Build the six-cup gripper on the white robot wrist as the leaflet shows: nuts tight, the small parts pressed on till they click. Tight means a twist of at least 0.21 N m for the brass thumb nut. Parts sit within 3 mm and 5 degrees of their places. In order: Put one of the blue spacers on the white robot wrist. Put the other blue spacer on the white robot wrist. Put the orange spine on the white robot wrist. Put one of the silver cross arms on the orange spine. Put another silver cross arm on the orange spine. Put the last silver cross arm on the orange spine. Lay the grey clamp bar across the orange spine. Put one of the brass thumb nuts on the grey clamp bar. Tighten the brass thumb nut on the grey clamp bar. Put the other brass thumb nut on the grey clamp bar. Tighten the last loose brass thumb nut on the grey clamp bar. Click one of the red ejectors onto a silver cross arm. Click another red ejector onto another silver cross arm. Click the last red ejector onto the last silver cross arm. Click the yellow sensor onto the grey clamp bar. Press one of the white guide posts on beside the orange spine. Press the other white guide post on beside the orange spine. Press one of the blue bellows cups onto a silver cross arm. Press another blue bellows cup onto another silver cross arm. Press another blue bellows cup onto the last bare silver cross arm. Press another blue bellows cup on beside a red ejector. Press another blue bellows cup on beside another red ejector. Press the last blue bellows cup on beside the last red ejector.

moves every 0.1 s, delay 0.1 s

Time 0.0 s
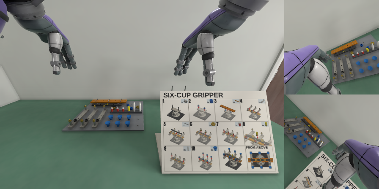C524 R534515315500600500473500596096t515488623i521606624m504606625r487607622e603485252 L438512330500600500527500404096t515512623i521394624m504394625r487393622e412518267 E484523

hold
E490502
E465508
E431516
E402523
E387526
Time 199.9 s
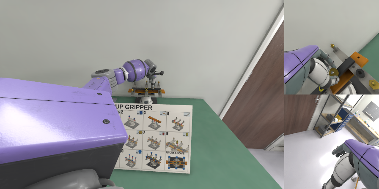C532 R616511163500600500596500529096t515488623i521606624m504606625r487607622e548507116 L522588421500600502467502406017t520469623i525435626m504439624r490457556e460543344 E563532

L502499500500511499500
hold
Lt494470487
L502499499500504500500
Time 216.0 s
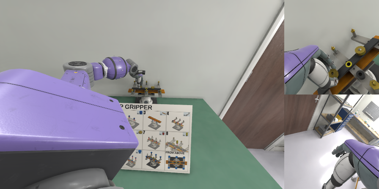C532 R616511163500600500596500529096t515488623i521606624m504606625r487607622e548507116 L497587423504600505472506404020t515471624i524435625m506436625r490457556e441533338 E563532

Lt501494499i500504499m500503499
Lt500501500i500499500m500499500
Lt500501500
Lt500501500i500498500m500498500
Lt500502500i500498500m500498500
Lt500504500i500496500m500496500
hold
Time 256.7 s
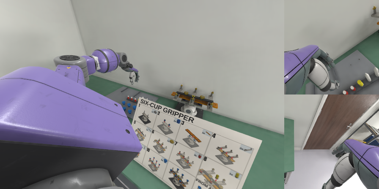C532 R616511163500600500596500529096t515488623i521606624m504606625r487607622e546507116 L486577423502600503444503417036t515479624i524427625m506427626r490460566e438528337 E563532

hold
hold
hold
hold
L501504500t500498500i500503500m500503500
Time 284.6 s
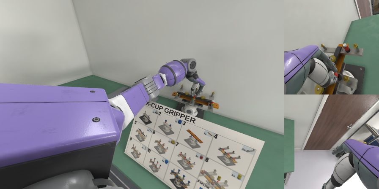C532 R616511163500600500596500529096t515488623i521606624m504606625r487607622e548507116 L588582383499600501403499478007t515465624i524445625m506442625r490457556e505549339 E563532

L500501499
L499501500
hold
hold
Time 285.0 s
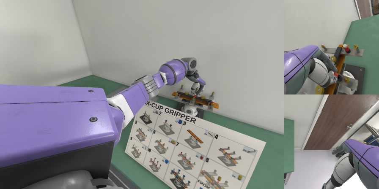C532 R616511163500600500596500529096t515488623i521606624m504606625r487607622e547507116 L588582382499600500403499478007t515465624i524445625m506442625r490457556e504548339 E563532

hold
L501502499
L501504499
L501505499
L501505499
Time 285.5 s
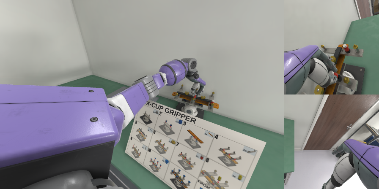C532 R616511163500600500596500529096t515488623i521606624m504606625r487607622e548507116 L588583382499600500403499478007t515465624i524445625m506442625r490457556e504548339 E563532

L500505499
L500506500
L499505501
L499506501
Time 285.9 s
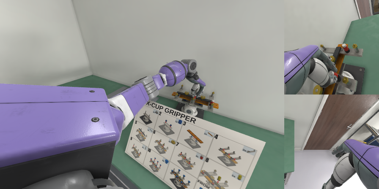C532 R616511163500600500596500529096t515488623i521606624m504606625r487607622e548507116 L588584382499600501403499478007t515465624i524445625m506442625r490457556e504549339 E563532

hold
hold
L497505501
L495505501
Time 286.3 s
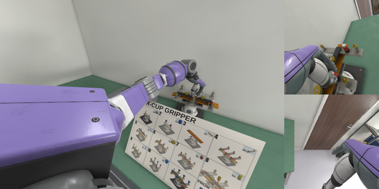C532 R616511163500600500596500529096t515488623i521606624m504606625r487607622e548507116 L588584382499600501402500478007t515465624i524445625m506442625r490457556e504549339 E563532

L495505500
L497506500
L499505500
L501504499
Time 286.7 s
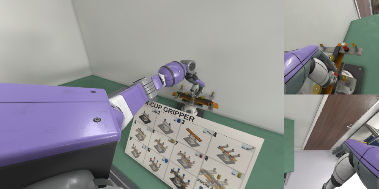C532 R616511163500600500596500529096t515488623i521606624m504606625r487607622e547507116 L587584382499600501403499478007t515465624i524445625m506442625r490457556e503550340 E563532

L501502500
L501502501
L501502502
L500502503
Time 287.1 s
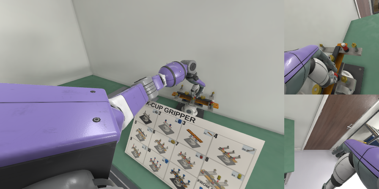C532 R616511163500600500596500529096t515488623i521606624m504606625r487607622e548507116 L588585382499600501403499478007t515465624i524445625m506442625r490457556e504550339 E563532

L499501503
L499501501
L499502500
hold
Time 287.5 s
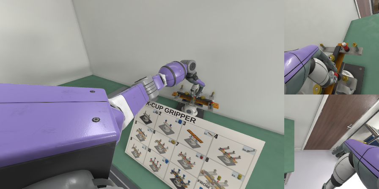C532 R616511163500600500596500529096t515488623i521606624m504606625r487607622e547507116 L588585382499600501403499478007t515465624i524445625m506442625r490457556e504549339 E563532

L499502500m500508496
hold
hold
hold
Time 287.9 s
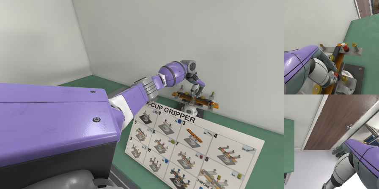C532 R616511163500600500596500529096t515488623i521606624m504606625r487607622e547507116 L588584382499600501403499478007t515465624i524445625m506442625r490457556e503550339 E563532

L499505501t502480493i497510496m500511495
L499507501t503474490i497513495m499513494
L499509501t503474489m499514493
L499509500
L499509500
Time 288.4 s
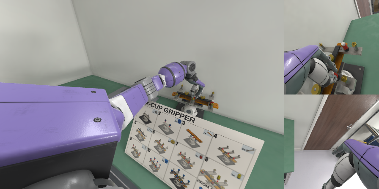C532 R616511163500600500596500529096t515488623i521606624m504606625r487607622e547507116 L588586382499600501403500478005t515464624i525446625m506442625r490457556e503550340 E563532

L499510500
L499511500
L499511501
hold
hold
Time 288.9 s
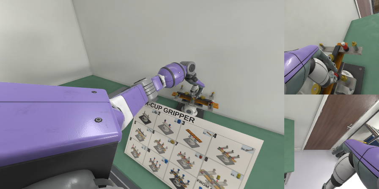C532 R616511163500600500596500529096t515488623i521606624m504606625r487607622e548507116 L588586382500600501403500478005t515465624i525446625m506443625r490457556e503551340 E563532

hold
L499507500
L499504500
L500502500
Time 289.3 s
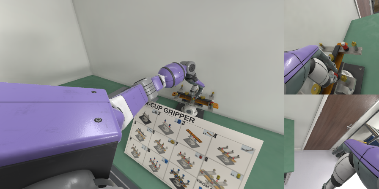C532 R616511163500600500596500529096t515488623i521606624m504606625r487607622e548507116 L588586382500600501403500477005t515464624i525446625m506442625r490457556e503550340 E563532

L500501500
L500500500
L500499500
hold
Lt504475489i496513494m499515492
hold
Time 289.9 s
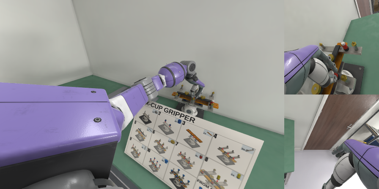C532 R616511163500600500596500529096t515488623i521606624m504606625r487607622e548507116 L588585382499600501403499478005t515464624i525446625m505442625r490457556e503550340 E563532

hold
Lt503481493i497509496m501512494
Lt501494498i499503499m501504498
Lt500501500i500499500m500499500
Lt500501500i500499500m499499500
Lt500502500i500498500m500499500
Lt500502500i500498500m500498500
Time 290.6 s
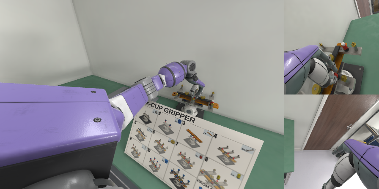C532 R616511163500600500596500529096t515488623i521606624m504606625r487607622e548507116 L588585382499600501403499478009t515466624i525444625m504440626r490457556e504550340 E563532

Lt500505500i500493500m500495500r500501502
Lt500508500i499487499m501490499r500501505
Li499490500m501493499r500501505
Lm501497500r500501506
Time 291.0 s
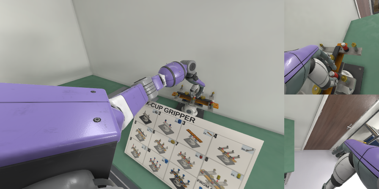C532 R616511163500600500596500529096t515488623i521606624m504606625r487607622e548507116 L588585382499600501403499478024t514472624i525434625m505432625r490458559e504550340 E563532

L500501501r500501505
L500491501r500501504
L497480502500499500500
L488469505500496500500t501500501
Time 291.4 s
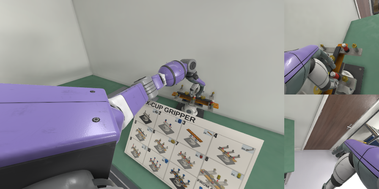C532 R616511163500600500596500529096t515488623i521606624m504606625r487607622e548507116 L587582382499600500403499478029t514475624i524432625m506431625r490460565e504549339 E563532

L476464510501492500500
L463475516501488500500
L454492520500485500500
L449507523499483500500e452503509
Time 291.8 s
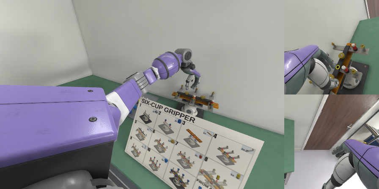C532 R616511163500600500596500529096t515488623i521606624m504606625r487607622e548507116 L576571387499600502406500465029t515475625i524432625m506431625r490460566e496546343 E563532

L448514525500483500500e450502506
L448518524500483500500
L452519522500484500500
L452519522500483500500
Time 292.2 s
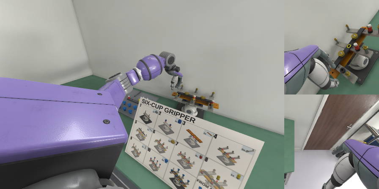C532 R616511163500600500596500529096t515488623i521606624m504606625r487607622e548507116 L555576396499600501418500443029t515475625i524432625m506431625r490460566e476547345 E563532

L452520522500483500500
L450519522500484499500
L448519522500484499500
L448519520500483500500
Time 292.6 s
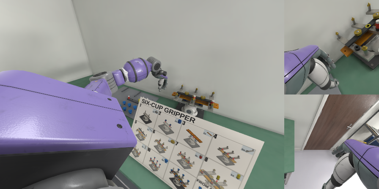C532 R616511163500600500596500529096t515488623i521606624m504606625r487607622e548507116 L534584406500600502433501425029t515475625i524432625m506431625r490460566e460545344 E563532

L449519520501483500500
L450519520501484500500
L451519521500484500500
L450520522500483500500
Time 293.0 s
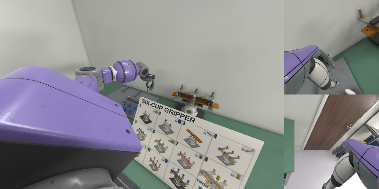C532 R616511163500600500596500529096t515488623i521606624m504606625r487607622e548507116 L514592414500600502453502412029t515475625i524432625m506431625r490460566e448539341 E563532

L450520523500483500500
L451520523500483499500
L453519522501484499500
L455518520501485500500
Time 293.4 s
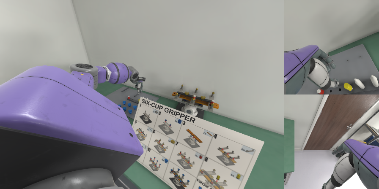C532 R616511163500600500596500529096t515488623i521606624m504606625r487607622e548507116 L493600424500600502476502403029t515475625i524432625m506431625r490460566e444536340 E563532

L457516519501485500500
L463514516500487500500
L468512513500489500500
L476509510500492500500
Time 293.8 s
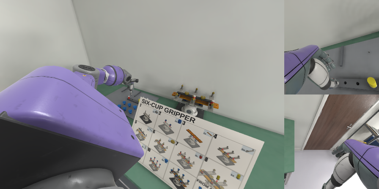C532 R616511163500600500596500529096t515488623i521606624m504606625r487607622e548507116 L476607431500600502495502400028t515475625i524432625m506431625r490460566e444537340 E563532

L482506507501494501500
L491503504
L497501501
L500500500500500500500
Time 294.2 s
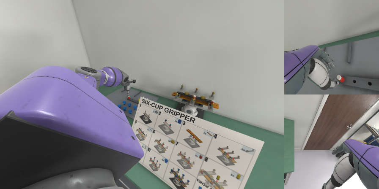C532 R616511163500600500596500529096t515488623i521606624m504606625r487607622e548507116 L470609434500600503503503400028t515475625i524432625m506431625r490460566e445539340 E563532

hold
hold
L501506500
L501512501
L502516501
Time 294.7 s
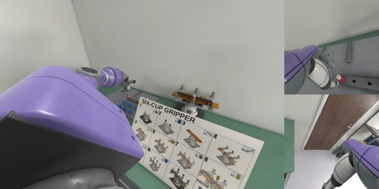C532 R616511163500600500596500529096t515488623i521606624m504606625r487607622e548507116 L470610433500600503503503400028t515475625i524432625m506431625r490460566e445540340 E563532

L502515500
L501515500
L500512501
L500511500
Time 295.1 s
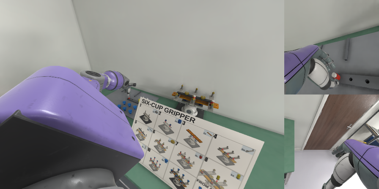C532 R616511163500600500596500529096t515488623i521606624m504606625r487607622e548507116 L470616434500600503502503400028t515475625i524432625m506431625r490460566e447544341 E563532

L499508500
hold
hold
L500500500
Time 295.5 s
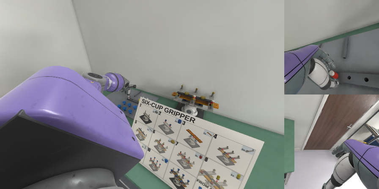C532 R616511163500600500596500529096t515488623i521606624m504606625r487607622e548507116 L470619434500600503503503400028t515475625i524432625m506431625r490460566e448546341 E563532

hold
Lt500496500i500502500m500503500
L500501500t500494500i500504500m500505500
Lt500494500i500504500m500505500
L501501500t500495500i500505500m501505500
Lt500495500i500505500m501505500
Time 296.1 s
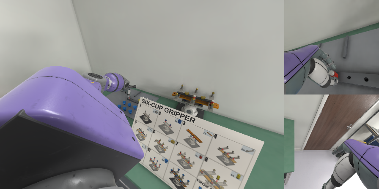C532 R616511163500600500596500529096t515488623i521606624m504606625r487607622e548507116 L470619434500600503503503400018t515469625i524435625m506436625r490460566e448546341 E563532

Lt500495500i500505500m500505500
Lt500495500i500505500m500505500
Lt499500499i500505500m500500499
Li500505500m500500499
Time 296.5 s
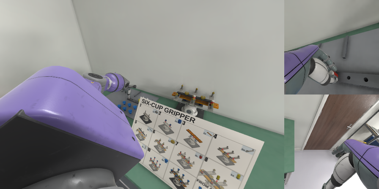C532 R616511163500600500596500529096t515488623i521606624m504606625r487607622e548507116 L471619434500600503503503400010t516466625i524441625m507440626r490460566e449546341 E563532

L499495500t500494499i499501500m500503499
L499490500t501488497i499501499m499506498r500500499
L499484500t502485496i499503498m499507498r500500497
L501482500499500500500t501487496i499505498
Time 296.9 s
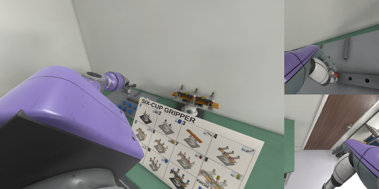C532 R616511163500600500596500529096t515488623i521606624m504606625r487607622e548507116 L470617434500600503503503400008t515464625i524442626m506440626r490460565e448545341 E563532

L500482501m500507497r500500497
L501486500t500489497m500508497r500500497
L500492500
Lr500500497
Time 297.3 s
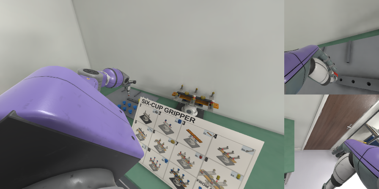C532 R616511163500600500596500529096t515488623i521606624m504606625r487607622e548507116 L471610434500600502503502400007t516464625i524443625m506440626r490460561e446541341 E563532

hold
Lm500507497r500499497
L502500499500501500500
L510496496500505500500
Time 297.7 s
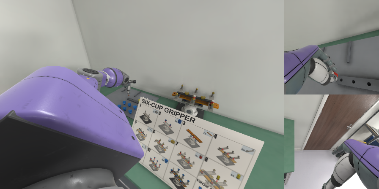C532 R616511163500600500596500529096t515488623i521606624m504606625r487607622e548507116 L470610434500600502503502400007t516464625i524443625m506440626r490459558e446541341 E563532

L520491492500509500500r500499499
L532486487500513500500
L540484483500516500500
L544483481500518500500r499499499
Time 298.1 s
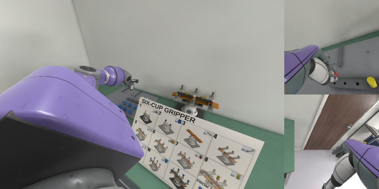C532 R616511163500600500596500529096t515488623i521606624m504606625r487607622e548507116 L480606430500600502488502401007t516464625i524443625m506440626r490458556e445538340 E563532

L547483480500519500500
L548482481500520500500t500487496i499505498m500508497
L548482481500520500500t500486495i498506498
L547482481500519499500t499489496i499505498m500507497
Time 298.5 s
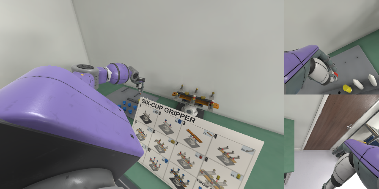C532 R616511163500600500596500529096t515488623i521606624m504606625r487607622e548507116 L500599422500600503461503408007t516464625i524443625m506440626r489457556e444537340 E563532

L547482481500519499500
L548483481500520500500
L549483481500520500500i499504499e520512506
L550483481500519500500
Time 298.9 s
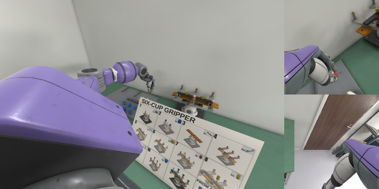C532 R616511163500600500596500529096t515488623i521606624m504606625r487607622e548507116 L520591414501600503437503422007t515464625i524443625m507440626r489457556e449541342 E563532

L551482482501519500500
L548484482500519500500
L545484482500518500500
L543484482500518500500
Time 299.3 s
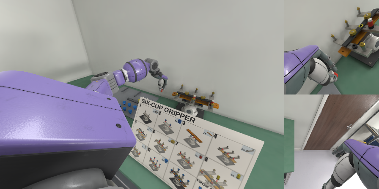C532 R616511163500600500596500529096t515488623i521606624m504606625r487607622e548507116 L540584406502600503418503443007t515464625i524443625m507440626r489457556e461546344 E563532

L541485483501517500500
L539486483501516500500
L537489484501515500500
L531496488501512500500
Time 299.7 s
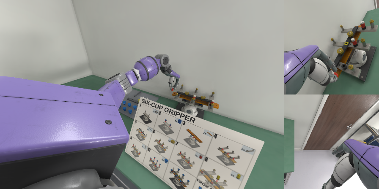C532 R616511163500600500596500529096t515488623i521606624m504606625r487607622e548507116 L557578399502600504407504464007t515464625i524443625m507440626r489457556e475548345 E563532

L524503491500509500500
L513508495500505500500
L504510499500502500500
L500509501
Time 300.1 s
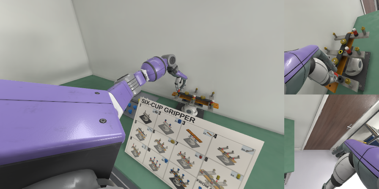C532 R616511163500600500596500529096t515488623i521606624m504606625r487607622e547507116 L565579396502600504403503475007t515464625i524443625m507440626r489457556e485548344 E563532

L500506500
hold
hold
hold
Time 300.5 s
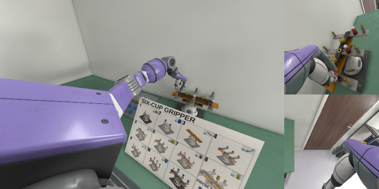C532 R616511163500600500596500529096t515488623i521606624m504606625r487607622e548507116 L565581396503600504403503475007t515464625i524443625m507440626r489457556e485549344 E563532

L500502501
L500504501
L500505500
L499505500
L499505500
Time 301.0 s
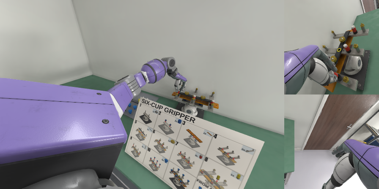C532 R616511163500600500596500529096t515488623i521606624m504606625r487607622e548507116 L565582396503600504403503475007t515464625i524443625m507440626r489457556e485550344 E563532

L500505500
L501504499
L500503500
L500501500
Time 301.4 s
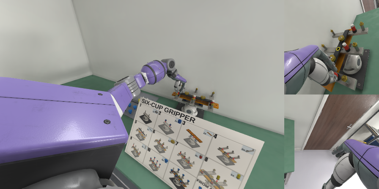C532 R616511163500600500596500529096t515488623i521606624m504606625r487607622e548507116 L565584396503600504403503475007t515464625i524443625m507440626r489457556e485551344 E563532

hold
L500500500
hold
Lt501487496i498505498m499509496
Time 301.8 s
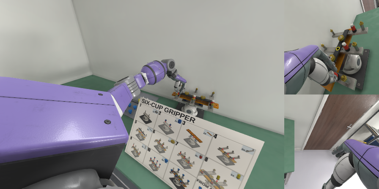C532 R616511163500600500596500529096t515488623i521606624m504606625r487607622e548507116 L565585396503600504403503475007t515464625i524443625m507440626r489457556e485551344 E563532

L500502500t501481493i498508496m499512494
L500504500t501480492i498509496
L500506500
L500506500
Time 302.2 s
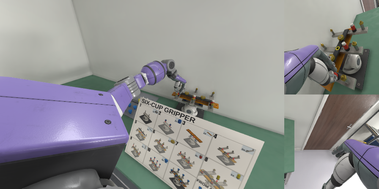C532 R616511163500600500596500529096t515488623i521606624m504606625r487607622e548507116 L565585396503600504403504475006t516463624i524444624m506441625r489457556e485551344 E563532

L500507500t501477491i498509496m499513494
L500508500t502475490i498511496m499514494
Lt502472488i497512496m500515493
L500508501i497511496
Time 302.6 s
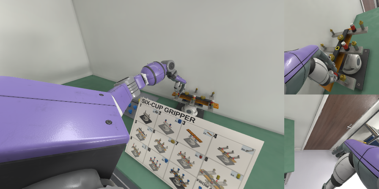C532 R616511163500600500596500529096t515488623i521606624m504606625r487607622e548507116 L566586396503600504403504475005t515463624i524445624m505441625r489457556e485551344 E563532

hold
hold
L500506500
L500504500
L500502500
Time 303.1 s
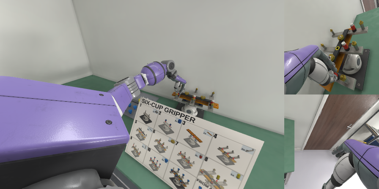C532 R616511163500600500596500529096t515488623i521606624m504606625r487607622e548507116 L566586396503600504403504475005t516463624i524445625m507441625r489457556e485551344 E563532

L500500499
L500499500
L501498500
Lt501475490i498509496m498515493
